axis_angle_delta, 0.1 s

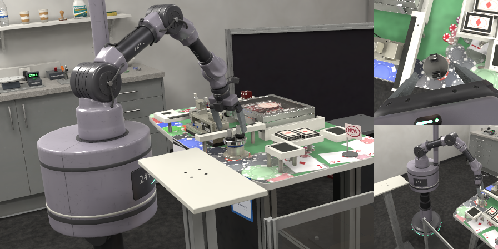R 243 601 983, 11 30 -95, 94 -34 0, 110. Camera 866 -1302 1552, -38 89 -26, 92 37 -8

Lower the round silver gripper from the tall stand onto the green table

position: -0.3 -0.9 4.3; rotation: -0.95 0.30 0.01 0.6
